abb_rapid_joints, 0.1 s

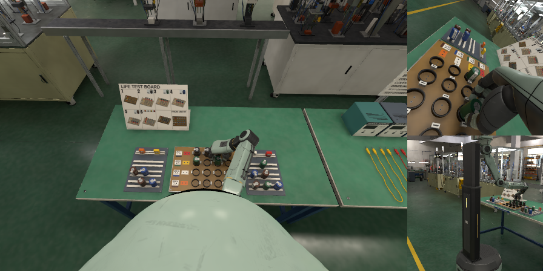R joints 23 20 68 37 -92 -95, 572 -82 76, 0 0 -100, 31 95 0, 25, tips 19 34 149, 30 78 150, 7 78 150, -14 51 67. Torso joints 809. Base. Head 0 55. Camera 102 0 979, 57 0 -82, 0 -100 0
MoveAbsJ [23.4,20.1,68.0,36.6,-91.6,-95.4], vmax, fine, tool0;
g_MoveTo 25.3;
Set_thumb [19.2,33.5,148.5];
Set_index [30.4,78.0,149.6];
Set_middle [6.9,77.8,149.6];
Set_ring [-13.8,51.5,67.4];
Set_torso [809.1];
Set_base [0.0,0.0,0.0];
Set_head [0.0,55.0];

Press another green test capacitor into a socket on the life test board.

MoveAbsJ [23.3,20.2,66.8,36.6,-90.8,-96.1], vmax, fine, tool0;
g_MoveTo 10.5;
Set_thumb [20.6,61.9,139.4];
Set_index [29.0,65.3,145.6];
Set_middle [6.8,62.4,143.6];
Set_ring [-13.7,51.1,67.4];
